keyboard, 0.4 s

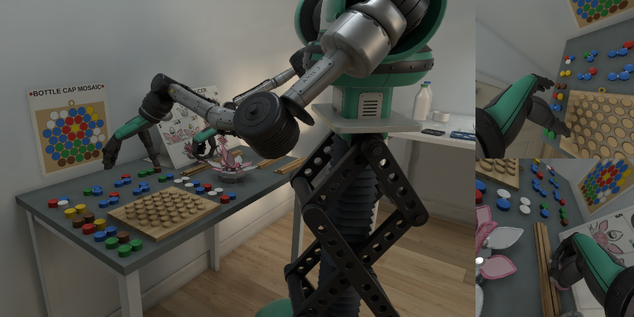R -128 447 1287, -1 100 1, -95 -1 -31, 0, tips 17 41 107, 19 53 108, 7 43 74, -10 40 66, -21 39 60. L -270 310 868, 0 100 0, 100 0 0, 96, tips 15 12 123, 21 -106 124, 4 -106 125, -13 -107 122, -28 -104 102. Base. Camera 476, 0 32 95, 100 -1 0

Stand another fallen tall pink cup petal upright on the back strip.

R> a2 w2 k1 e3 j1 z5 thumb 0 -10 1 index -1 11 0
